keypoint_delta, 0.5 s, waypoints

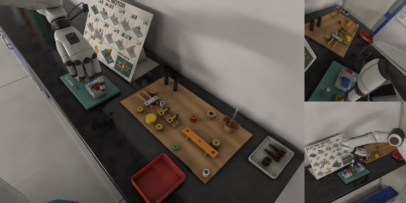R -240 505 614, 3 100 0, 62 -2 -79, 99, tips 21 -15 175, 21 148 176, 9 61 105, -14 57 93, -30 55 84. Base. Camera 606, -1 73 69, 100 1 0

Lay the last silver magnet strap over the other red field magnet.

R580487480519499476481500524t500521501i500475502m500500500r500501500l501500499 B500501500
